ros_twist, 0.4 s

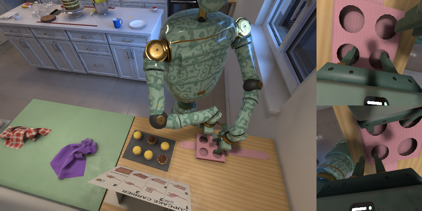R 311 -46 57, -2 1 -100, 84 -54 -2, 28. L 401 -19 17, -18 -26 -95, -82 57 0, 68. Base. Camera 639 -462 940, -58 21 -79, 39 92 -4

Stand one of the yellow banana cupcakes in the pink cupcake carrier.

right_twist: {linear: {x: -0.007, y: -0.082, z: 0.067}, angular: {x: 0.00, y: 0.00, z: 0.00}}
right_gripper: {position: 0.033}
left_twist: {linear: {x: 0.026, y: 0.033, z: 0.107}, angular: {x: 0.02, y: -0.01, z: 0.00}}
left_gripper: {position: 0.069}
cmd_vel: {linear: {x: 0.000, y: 0.000}, angular: {z: 0.000}}
